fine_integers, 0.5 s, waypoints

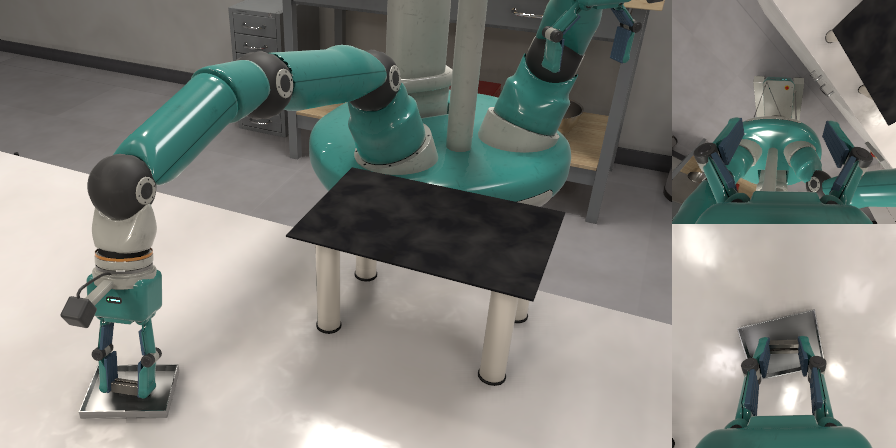R 527 -691 22, 28 -16 -95, -50 -86 0, 35. L 437 -41 299, 0 0 -100, 0 -100 0, 96. Camera 1159 -648 604, -80 28 -53, 33 94 -1
52717,-69062,2212,29204,-7903,4753,3510,43734,-4122,29893,31405,6,-11,9600

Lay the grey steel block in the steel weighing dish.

52704,-69052,1986,29205,-7899,4750,2889,43724,-4121,29898,31405,5,-2,9600
